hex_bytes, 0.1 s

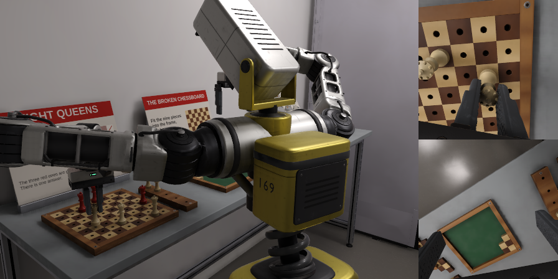R 83 174 1146, 0 100 0, -86 0 -51, 110. L -317 411 895, 0 100 0, -85 0 -52, 19. Base. Camera 488, 0 23 97, 100 0 0

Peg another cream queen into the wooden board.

8008008008008008000008017FF834800800800FFF800800800
